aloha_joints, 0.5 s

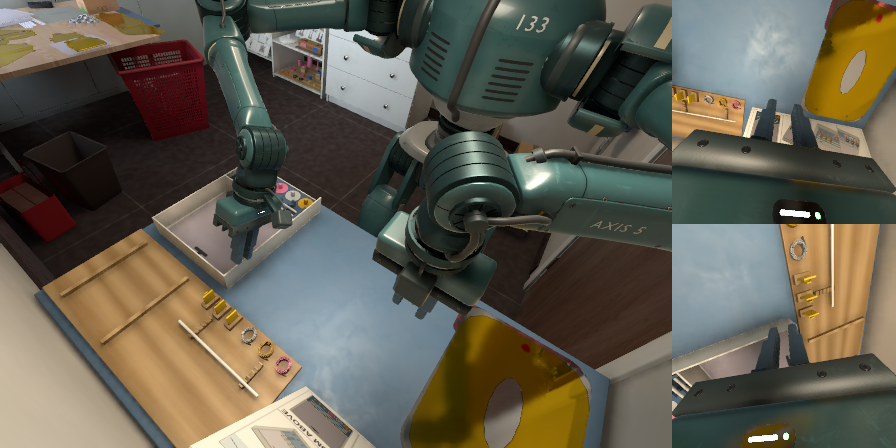R joints 86 41 -107 101 -117 64 -20, 520 -179 877, 34 -1 -94, 94 0 34, 14. L joints 93 30 -90 87 96 -95 58, 488 123 1008, -9 1 -100, -1 100 1, 22. Torso joints 418. Base. Camera 728 145 1371, -57 -36 -74, -60 80 8
[1.619, 0.516, -1.568, 1.524, 1.681, -1.653, 1.019, 0.20, 1.503, 0.713, -1.866, 1.762, -2.040, 1.109, -0.355, 0.12, 0.418, 0.000, 0.000, 0.000]

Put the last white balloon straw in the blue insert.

[1.619, 0.516, -1.568, 1.524, 1.682, -1.653, 1.019, 0.20, 1.447, 0.333, -1.785, 1.167, -1.906, 1.054, -0.595, 0.12, 0.418, 0.000, 0.000, 0.000]
